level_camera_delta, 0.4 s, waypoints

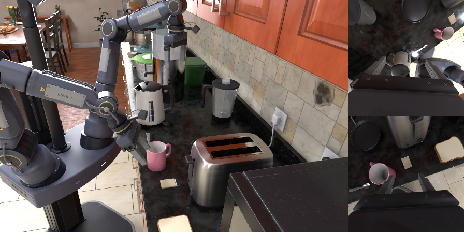R -89 542 687, 50 87 3, -5 7 -100, 68. L 13 326 1048, 0 100 0, -54 0 -84, 110. Camera 685, 1 49 87, 100 -2 0

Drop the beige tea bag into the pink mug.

R546593491495471469500 L500500500500500500500
